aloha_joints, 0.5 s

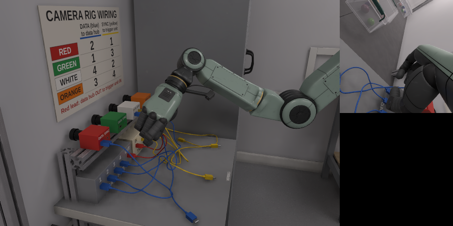R joints -29 35 84 37 -85 -74, 619 442 168, 34 21 -92, -25 96 13, 11, tips 22 35 129, 23 78 130, 8 52 89, -13 49 79. Torso joints 631. Camera 197 963 512, 53 -77 -36, -83 -56 0
[-0.500, 0.616, 1.471, 0.644, -1.490, -1.287, 0.09, 0.022, 0.035, 0.129, 0.023, 0.078, 0.130, 0.008, 0.052, 0.089, -0.013, 0.049, 0.079, 0.631]

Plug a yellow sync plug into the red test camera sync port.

[-0.381, 0.561, 1.457, 0.727, -1.754, -1.142, 0.09, 0.022, 0.035, 0.129, 0.023, 0.078, 0.130, 0.008, 0.053, 0.089, -0.013, 0.049, 0.079, 0.631]
